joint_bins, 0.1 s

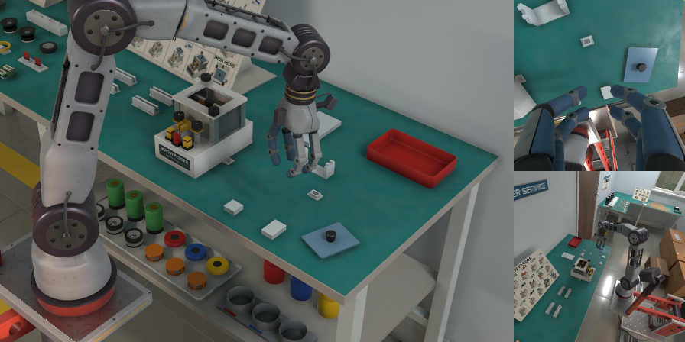R joints 36 9 103 -2 72 71, 682 -269 142, -7 2 -100, -28 -96 0, 32, tips 18 -24 147, 18 24 147, -18 24 146, -18 -24 146. Torso joints 156. Base. Camera -389 -1053 1100, 62 51 -59, 64 -76 2

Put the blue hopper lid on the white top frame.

133 132 126 127 126 115 65 128 128 128 128 128 128 128 128 128 128 128 128 128 128 128 128
